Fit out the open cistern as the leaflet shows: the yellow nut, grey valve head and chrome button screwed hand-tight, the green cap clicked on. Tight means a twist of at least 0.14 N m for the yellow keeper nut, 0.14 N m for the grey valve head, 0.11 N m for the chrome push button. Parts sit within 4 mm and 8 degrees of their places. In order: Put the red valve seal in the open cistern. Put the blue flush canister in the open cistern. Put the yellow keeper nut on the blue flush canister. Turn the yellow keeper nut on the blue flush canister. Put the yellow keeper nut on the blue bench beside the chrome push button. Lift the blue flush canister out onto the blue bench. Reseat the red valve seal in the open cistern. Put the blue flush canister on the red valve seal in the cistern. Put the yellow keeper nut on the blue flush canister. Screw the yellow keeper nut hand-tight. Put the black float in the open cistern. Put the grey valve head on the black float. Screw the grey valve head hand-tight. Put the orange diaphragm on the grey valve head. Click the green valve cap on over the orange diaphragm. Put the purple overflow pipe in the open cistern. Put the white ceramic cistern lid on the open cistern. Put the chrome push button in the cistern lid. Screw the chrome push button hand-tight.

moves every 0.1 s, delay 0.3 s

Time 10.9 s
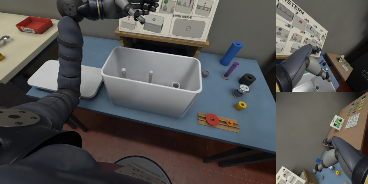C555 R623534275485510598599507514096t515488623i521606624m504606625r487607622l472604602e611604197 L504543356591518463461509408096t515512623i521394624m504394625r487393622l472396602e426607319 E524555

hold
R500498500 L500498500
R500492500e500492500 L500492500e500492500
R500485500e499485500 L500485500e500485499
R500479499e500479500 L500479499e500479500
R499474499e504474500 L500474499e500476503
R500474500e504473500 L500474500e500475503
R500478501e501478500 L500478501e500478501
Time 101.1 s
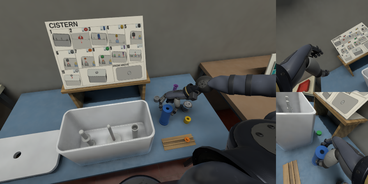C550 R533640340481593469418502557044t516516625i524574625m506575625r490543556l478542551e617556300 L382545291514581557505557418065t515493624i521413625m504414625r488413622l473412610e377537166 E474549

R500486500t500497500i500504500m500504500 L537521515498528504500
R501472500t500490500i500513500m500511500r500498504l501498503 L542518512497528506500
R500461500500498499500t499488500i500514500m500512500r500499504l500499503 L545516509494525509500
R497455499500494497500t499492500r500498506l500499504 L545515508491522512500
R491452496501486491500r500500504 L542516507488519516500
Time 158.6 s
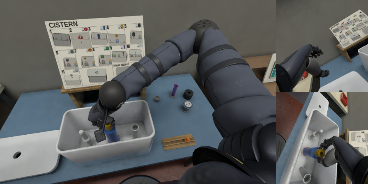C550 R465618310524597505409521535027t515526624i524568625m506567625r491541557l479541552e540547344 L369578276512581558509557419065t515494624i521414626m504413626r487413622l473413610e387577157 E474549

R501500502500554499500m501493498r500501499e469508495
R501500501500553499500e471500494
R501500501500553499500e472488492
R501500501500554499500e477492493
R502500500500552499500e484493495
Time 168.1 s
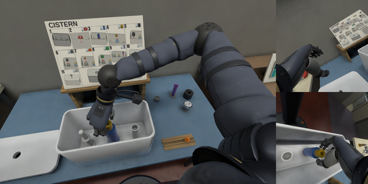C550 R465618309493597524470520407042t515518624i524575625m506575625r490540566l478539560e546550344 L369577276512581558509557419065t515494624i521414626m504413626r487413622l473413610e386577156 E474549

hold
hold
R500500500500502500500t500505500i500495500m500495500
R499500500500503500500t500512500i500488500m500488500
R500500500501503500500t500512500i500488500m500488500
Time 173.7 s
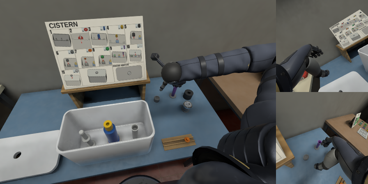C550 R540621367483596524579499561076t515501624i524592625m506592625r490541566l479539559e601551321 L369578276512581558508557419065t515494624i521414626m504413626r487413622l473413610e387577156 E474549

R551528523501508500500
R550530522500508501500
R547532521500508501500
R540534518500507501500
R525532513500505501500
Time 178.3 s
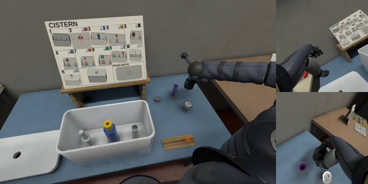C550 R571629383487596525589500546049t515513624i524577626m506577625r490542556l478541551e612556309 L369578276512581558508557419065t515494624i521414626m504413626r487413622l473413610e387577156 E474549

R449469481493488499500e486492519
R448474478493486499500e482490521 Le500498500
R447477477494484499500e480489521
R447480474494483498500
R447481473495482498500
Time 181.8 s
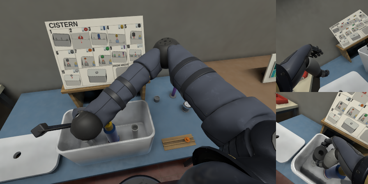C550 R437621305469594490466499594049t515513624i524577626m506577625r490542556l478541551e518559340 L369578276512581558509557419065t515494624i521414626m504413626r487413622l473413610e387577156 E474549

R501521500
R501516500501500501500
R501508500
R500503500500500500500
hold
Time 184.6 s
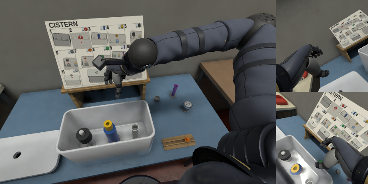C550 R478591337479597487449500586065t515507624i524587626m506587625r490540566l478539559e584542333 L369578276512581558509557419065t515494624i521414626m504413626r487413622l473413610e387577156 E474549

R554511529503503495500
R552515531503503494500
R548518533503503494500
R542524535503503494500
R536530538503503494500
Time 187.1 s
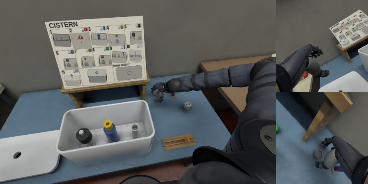C550 R527660377500600500458500591060t515509624i524584626m506584625r490540566l478539559e596565325 L369578276512581558508557419065t515494624i521414626m504413626r487413622l473413610e387577156 E474549

Rt500498500m500501500r500500501
Rt500496500r500500501l500500501
Rt500504500i500497500m500495500
R500501500t500512500i500489500m500488500
R500502500t500512500i500489500m500488500
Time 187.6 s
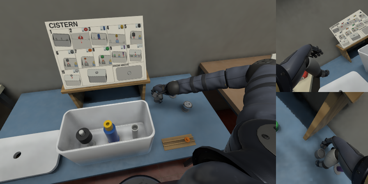C550 R527663377500600500458500591057t515511624i524584626m506583625r490540566l479539559e595567325 L369578276512581558509557419065t515494624i521414626m504413626r487413622l473413610e387577156 E474549

Rt500511500i500487500m500488500
Rt500505500m500494500
Rt500500499i500498499m500498499
Rt501508498i499497499m500496498r500500499l500500499
Rt502517496i499494498m500493497r500500497l500500497
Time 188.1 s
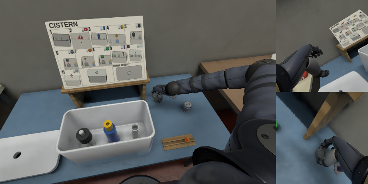C550 R527663377500600500458500591033t515522625i524569626m506570626r490540566l479539560e595567325 L369578276512581558509557419065t515494624i521414626m504413626r487413622l473413610e387577156 E474549

Rt502522495i499491498m500491497l501500497
R500499500t501520495m500490497r500500497
R500492500t501517496r500500497l501501498
R500482500t501514496i499492498m500492497r500500497l500500498
R500471500r500500497l500500498
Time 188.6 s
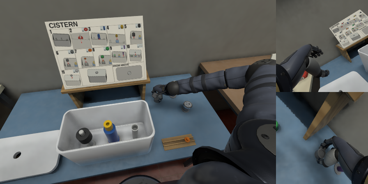C550 R527663377500600500458500591031t515524624i524569626m506570625r490540563l479539557e595567325 L369578276512581558509557419065t515494624i521414626m504413626r487413622l473413610e387577156 E474549

R501464500r500500497l500500498
R500463500t501515497i499493499l500501498
R500466500r500501497l500501498
R500468501
R500468501
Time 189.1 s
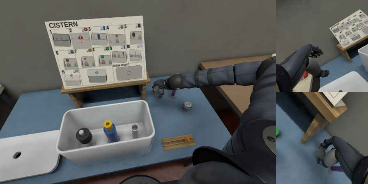C550 R527648377500600500458500591031t515523624i524568625m506569625r490540559l479540553e600561322 L369578276512581558509557419065t515494624i521414626m504413626r487413622l473413610e387577156 E474549

R500468500r500501499l500501499
R500470500e506490495
R501473500e505491496
R500478500r499502499
R500488500
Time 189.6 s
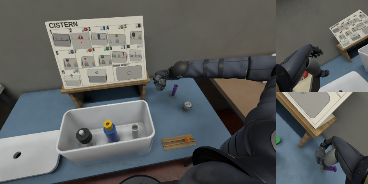C550 R527631377500600500458500591031t515523624i524568626m506569625r490542556l478542551e604556318 L369578276512581558508557419065t515494624i521414626m504413626r487413622l473413610e387577156 E474549

R500496500
hold
hold
R500484496500498500500
R500468490500494500500
R498456480500486501500t501516497i498493498
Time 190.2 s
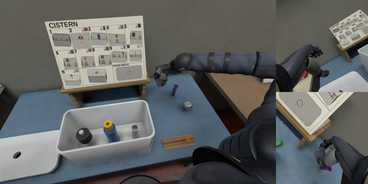C550 R527625377500600500458500591031t515523624i524568626m506569625r490543556l478542551e605554317 L369578276512581558509557419065t515494624i521414626m504413626r487413622l473413610e387577156 E474549

R495453469499479501500
R488457462498472500500t501516496
R481466459498468499500t502518496i499492498m500491498
R473475459498465499500t502520494i499491497m499490497
R466482459498464499500t502521494i499490497
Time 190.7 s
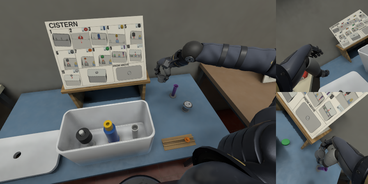C550 R525606367499600500438500578031t515523625i524568626m506569625r490543556l478542551e612552309 L369578276512581558508557419065t515494624i521414626m504413626r487413622l473413610e387577156 E474549

R460489460499464498500e480487524
R455494462499464498500
R451499464500465498500
R449503465500465498500
R448505467500465499500e447489538
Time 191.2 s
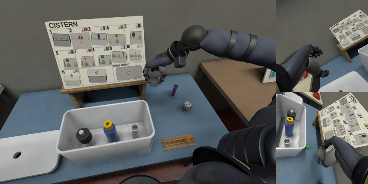C550 R509595345503600499403503525030t515524624i524568625m505569626r490543556l478542551e604547318 L369578276512581558508557419065t515494624i521414626m504413626r487413622l473413610e387577156 E474549

R447507469500466500500
R446509471501467500500
R446511471501467501500
R447512473500466501500e429510521
R448513474499466501500e427512514 Le500502501
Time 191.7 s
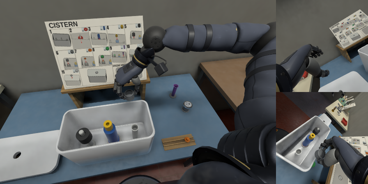C550 R481597328506600503408507462030t515524624i524568625m505569626r490543556l478542551e575543338 L369578276512581558509557419065t515494624i521414626m504413626r487413622l473413610e387577156 E474549

R449515475498466501500e425515506
R451516475498466501500e427520499
R454518476497466501500e428522492
R460522478496467501500t501520495m501489496e431523485
R472526483496475500500
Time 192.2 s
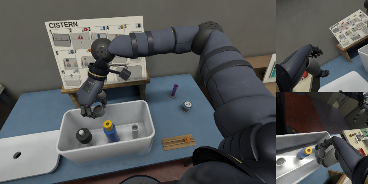C550 R453604314503600504449505414030t515524624i524568625m505569626r490543556l478542551e535550343 L369578276512581558509557419065t515494624i521414626m504413626r487413622l473413610e387577157 E474549

R484524490497485500500
R495515496499493500500
R500505499
hold
hold
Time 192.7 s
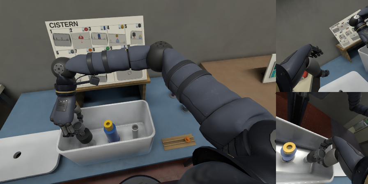C550 R437617305502600498491498400030t515523624i524568625m507569626r490543556l478542551e512561337 L369578276512581558509557419065t515494624i521414626m504413626r487413622l473413610e387577157 E474549

R500505500501500502500
R500509501501500504500
R501511501
R501511501
R500511500
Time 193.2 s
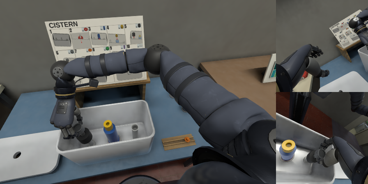C550 R437618304500600499492499400030t515523624i524568625m507569626r490543556l478542551e513562337 L369578276512581558509557419065t515494624i521414626m504413626r487413622l473413610e387577157 E474549

R500510500
R500506500
hold
R500503500
hold
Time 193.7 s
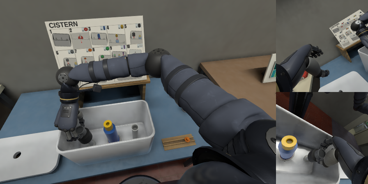C550 R437623305499600499492499400030t515523624i524568625m507569625r490543556l478542551e513565337 L369578276512581558509557419065t515494624i521414626m504413626r487413622l473413610e387577157 E474549

R500503500500503500500e501498501
R500503500500515500500e511497505
R500503500500528500500
R500503501500540500500e531493511
R500503501500547500500
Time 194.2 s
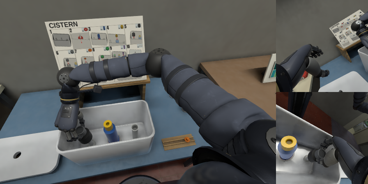C550 R437624305498600500483500401030t515523624i524568625m507569625r490543556l478542551e515564338 L369578276512581558508557419065t515494624i521414626m504413626r487413622l473413610e387578157 E474549

R499503500500544500500e524473508
R499503501500537500500e512465504
R500503501500532500500
R500503501499530501500
R500503501499528500500e501483499
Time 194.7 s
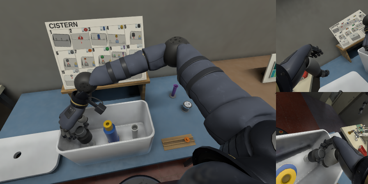C550 R436624304499600501421500438030t515523624i524568625m507569625r490543556l478542551e527554342 L369578276512581558508557419065t515494624i521414626m504413626r487413622l473413610e386578157 E474549

R500502501499528500500t503521494i499492498m498489496e504509501
R499503501500529499500e506531503
R499503502500531499500
R499502502500532500500
R499502501500523500500
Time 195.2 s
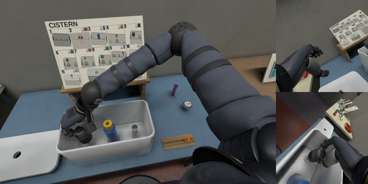C550 R437623304499600501401499485030t514524624i524568625m506569625r490543556l478542551e529551343 L369578276512581558509557419065t515494624i521414626m504413626r487413622l473413610e387577157 E474549

hold
hold
hold
R500501501501499500500t502517496i499493498m500492497
R500501501501497500500t501506499i499497500m500497499
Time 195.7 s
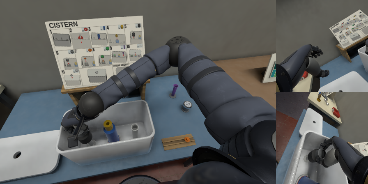C550 R436624304499600501401499517030t515523624i524568625m506569625r490543556l478542551e528558343 L369578276512581558508557419065t515494624i521414626m504413626r487413622l473413610e387577157 E474549

R500502501500492500500t500499500i500501500m500501500
R500502501500487500500t499498500i500502500m500502500
R501500500500479499500t499498500i500503500m500503500e501478500 Le500499500
R501497500500473498500t499497500i500504500m500504500
R500494500500470498500t500495500i500507500m500507500r500499502l500500502
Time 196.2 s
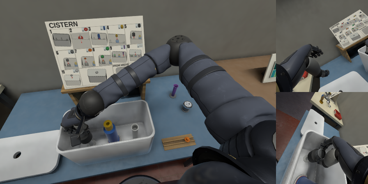C550 R437624304499600502400499505034t516521624i524570625m506570625r490543556l478542551e529556343 L369578276512581558509557419065t515494624i521414626m504413626r487413622l473413610e387577157 E474549

R498493499499470499500t500496500i499507500m501509500r500498506l500499503
R497493498500469499500i499505500m502509500r500499504e497512500
R496493496500468499500i499501500m502509500r501497504l501498505e499534501
R497494495500468499500i500499500m502509499r500498504l501499503e496543499
R498497498501461498500l500500503e486545494
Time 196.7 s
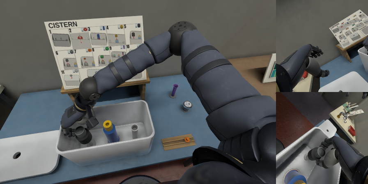C550 R437622305501600503411502455045t515516624i524579625m506574625r490541560l478541554e528549342 L369578276511581558508557419065t515494624i521414626m504413626r487413622l473413610e386577156 E474549

R500499499502451497500r500500502l500500502
R501502499502446497500m499498500r500500502
R500504499502445498500m499496501r500501502
R500506499502449499500m499496501l501500501
R501506499501456499500e464499483
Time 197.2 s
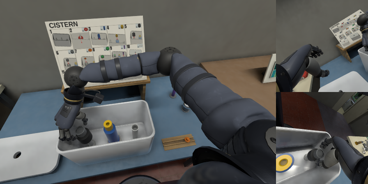C550 R437621305501600506469506405050t515516624i524578625m507582625r490539565l478540559e518566339 L369578276512581558509557419065t515494624i521414626m504413626r487413622l473413610e387577156 E474549

R502504500500472499500e477496489
R501501501500488499500e491497495
Rl500499500
hold
Rt500501500i500498500m500498500
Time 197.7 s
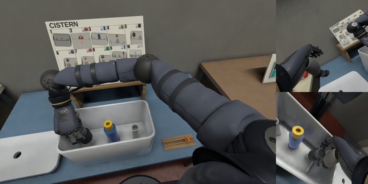C550 R437624305497600506532507405048t515516624i524578625m506578626r490540566l479540559e504567332 L369578276512581558509557419065t515494624i521414626m504413626r487413622l473413610e387577157 E474549

R500500499501501500500t500510500i500490500m500490500
R500500500501503500500t500512500i500488500m500488500
R501500500500504500500t500508500i500493500m500496500
R501500500500504500500t500504499i499498499m500498498r500500499
R500500501500506500500t501512497i499495498m500494497r500500497l500500498
R500500500500509500500t502519495i499492498m500491497l501500497
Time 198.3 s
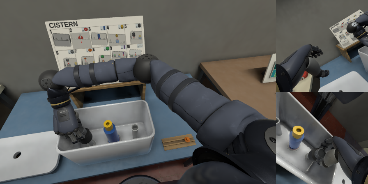C550 R437623305498600507529507405033t515523625i524570626m506571626r490540566l479539559e504567333 L369578276512581558509557419065t515494624i521414626m504413626r487413622l473413610e387577157 E474549

R500500500500523500500t503517495r500500497
R500500500500541500500t503519495i499489498m499489497r500500497l501501497
R500499500500551501500r500500497e540498517
R500500500500553501500r500500497l500500498
R500500501500551500500m500490497r500500497l500500498
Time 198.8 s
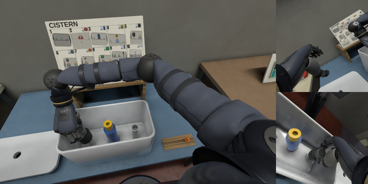C550 R437624305500600508502508400031t515524624i524570625m507570625r490540563l479539557e512568336 L369578276512581558509557419065t515494624i521414626m504413626r487413622l473413610e387577157 E474549

R500500501500547500500e526486509
R500500501500543501500r500501498l500501498
R500500500500542501500e513489504
R499500501500542500500e509507501
R498500502499544499500t506518495r500501499l500501499
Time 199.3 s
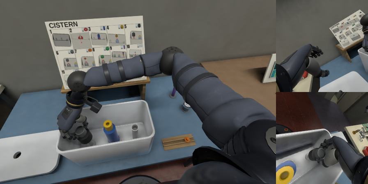C550 R437624305506600505422508438030t515524624i524569625m506570625r490540559l479540553e527563342 L369578276512581558509557419065t515494624i521414626m504413626r487413622l473413610e387577157 E474549

R498500502499546498500
R498501501500547497500
R500500501500550498500r499501499
R500500501500553499500
R500500500501554499500
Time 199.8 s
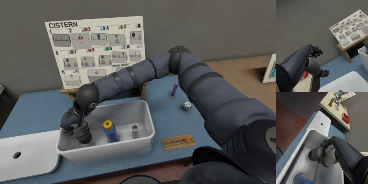C550 R437624305507600499401507511030t516524624i525569626m506569626r490541557l478541551e528567341 L369578276512581558509557419065t515494624i521414626m504413626r487413622l473413610e387577156 E474549

R500500500501555499500
R500500500500555499500e459508481
R500500500500554499500e458487483
R501500500500554499500e461485482
R501500500500552499500e467490482
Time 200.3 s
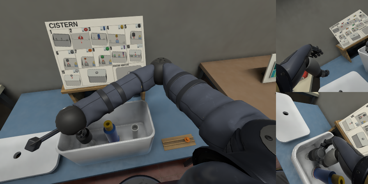C550 R437624305503600493454507588030t516524624i524569626m506569625r490542556l478541551e510575334 L369578276512581558509557419065t515494624i521414626m504413626r487413622l473413610e387577157 E474549

R501500500500546498500e473486485
R500500500500535498500e480483489
R500500500500519499500
hold
hold
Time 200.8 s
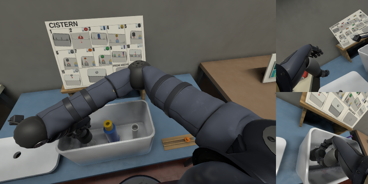C550 R437624305497600494541507591030t515524624i524569626m506569625r490542556l478541551e494567326 L369578276512581558509557419065t515494624i521414626m504413626r487413622l473413610e387577157 E474549

R500500501499499499500t503518496i498491498m500492497r500501499
R500500501499497500500t501508499i499496499m500496499
R500500500500492500500t500499500i500501500m500501500r500499500
R500499500500484500500t500499500i500502500m500502500r500499500
R500497500500469500500t500498500i500503500m500503500
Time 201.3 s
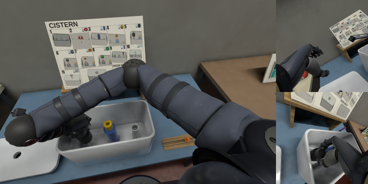C550 R437624305497600494549507587031t515523624i524569626m506569625r490543556l478541551e494566326 L369578276512581558509557419065t515494624i521414626m504413626r487413622l473413610e387577157 E474549

R500494501500455500500t500497500i500503500m500504500e522488517
R500493500500448500500t499493500i500507500m500506500r500500503l500499502e529489520
R500493500500447500500t500494500r500499504l501498505e533483521
R501496500500446500500t500497500r500499507l500499504e535483519
R500499500500446500500e540487519
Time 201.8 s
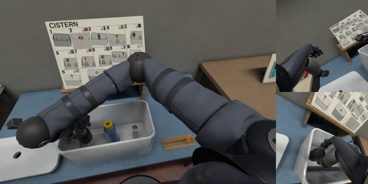C550 R437622305500600493498507600039t515520624i524573626m506574626r490542556l478541551e503561332 L369578276512581558509557419065t515494624i521414626m504413626r487413622l473413610e387577157 E474549

R500500499499446500500t500501500r500500504l500500502
R500500499499447500500m501500500e536490513
R500500500499451501500r500500502
R500500500499454501500l501500502
R500500500499457500500
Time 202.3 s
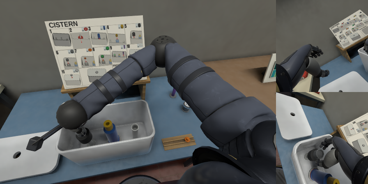C550 R437621305507600497415508552047t515516624i524578626m506578626r490541564l478540557e521554341 L369578276512581558509557419065t515494624i521414626m504413626r487413622l473413610e387577157 E474549

R499499500499461500500
R498500499499463500500m500503500l500500501
R498501498499462500500m500504500
R498501498499462499500m500505500e493528498
R498501498499461499500m501506500e490540496
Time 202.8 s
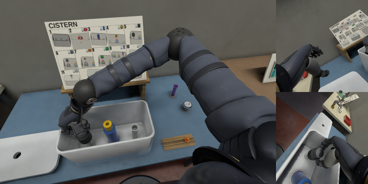C550 R437621305507600503404507475045t515516624i524578626m506574625r490541566l479540559e527551342 L369578276511581558508557419065t515494624i521414626m504413626r487413622l473413610e386577156 E474549

R499502498499456499500
R500502499500450498500
R500502499500446499500m500499500
R500506498499446499500m500498500
R501507498499453499500
